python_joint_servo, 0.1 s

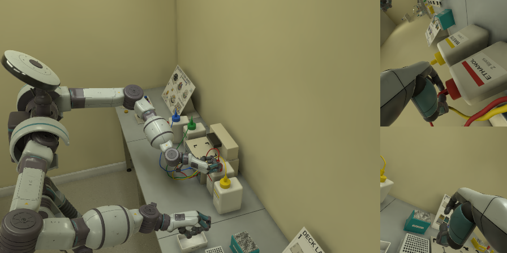R joints 70 101 -82 116 -4 -29 101, 590 -645 242, 52 -14 -84, 82 -22 54, 16, tips 24 33 133, 26 84 135, 8 54 93. L joints 93 7 -112 82 -21 -54 33, 849 -224 216, 98 18 -8, -18 98 -4, 1, tips 22 -42 133, 27 -72 137, 8 -54 85. Torso joints 549. Base. Camera 250 -1488 1394, 27 78 -56, 95 -33 0
right.servo_j([1.214, 1.757, -1.427, 2.018, -0.071, -0.511, 1.757])
right.gripper.move(0.016)
right.move_thumb(0.024, 0.033, 0.133)
right.move_index(0.026, 0.084, 0.135)
right.move_middle(0.008, 0.054, 0.093)
left.servo_j([1.630, 0.124, -1.956, 1.436, -0.360, -0.936, 0.570])
left.gripper.move(0.001)
left.move_thumb(0.022, -0.042, 0.133)
left.move_index(0.027, -0.072, 0.137)
left.move_middle(0.008, -0.054, 0.085)
torso.move(0.549)
base.move(0.000, 0.000, 0.000)

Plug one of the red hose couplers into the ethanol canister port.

right.servo_j([1.215, 1.758, -1.426, 2.018, -0.070, -0.511, 1.756])
right.move_index(0.025, 0.084, 0.135)
left.servo_j([1.633, 0.126, -1.955, 1.437, -0.361, -0.936, 0.569])
left.gripper.move(0.002)
left.move_thumb(0.023, -0.041, 0.133)
left.move_index(0.027, -0.073, 0.136)
left.move_middle(0.008, -0.055, 0.085)
